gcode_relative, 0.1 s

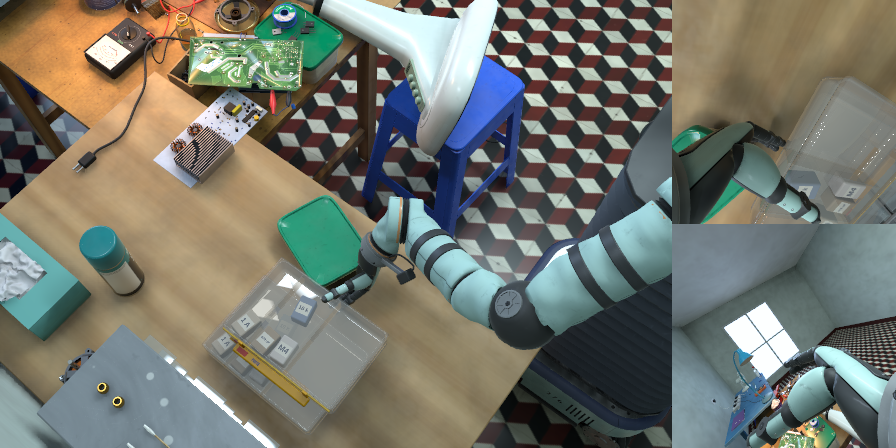R 446 79 580, 76 64 -12, 65 -76 3, 81, tips 13 -10 103, 18 89 104, 3 89 105. L 426 534 76, 29 93 -21, 0 22 97, 81, tips 13 8 104, 18 -84 106, 3 -87 105. Camera 111 849 1254, 31 -33 -89, -78 -63 -4

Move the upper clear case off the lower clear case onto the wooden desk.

T2 G91 G1 X-0.6 Y1.2 Z0.1 A3.9 B-0.4 C-0.1 S76.4
T2 M100 (thumb) 0.2 -5.1 1.1
T2 M100 (index) 0.0 0.3 1.1
